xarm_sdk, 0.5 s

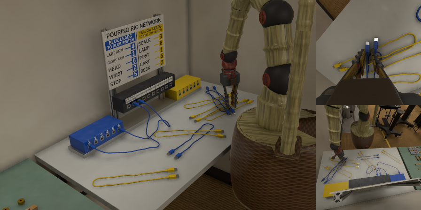R 307 -405 46, -6 -4 -100, 79 61 -8, 21. Base. Camera -66 1212 864, 40 -80 -44, -90 -42 -6
arm.set_servo_cartesian([307.0, -404.6, 46.5, -175.5, -0.2, 128.0])
arm.set_gripper_position(134)
base.move(0.0, 0.0, 0.0)

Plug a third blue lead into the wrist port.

arm.set_servo_cartesian([299.2, -403.3, 39.0, -175.8, 0.0, 125.7])
base.move(-0.1, 0.0, 0.0)
